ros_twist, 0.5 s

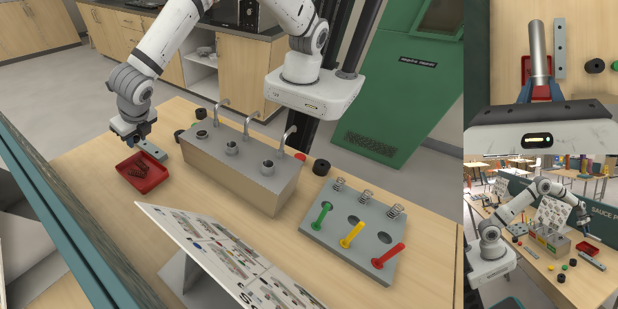R 716 -210 155, 3 -44 -90, -100 -6 0, 31. Base. Camera 903 322 556, -55 -46 -70, -63 78 -2

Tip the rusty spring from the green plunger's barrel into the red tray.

twist: {linear: {x: -0.001, y: -0.014, z: -0.112}, angular: {x: -0.04, y: 0.01, z: 0.00}}
gripper: {position: 0.000}
cmd_vel: {linear: {x: 0.000, y: 0.000}, angular: {z: 0.000}}
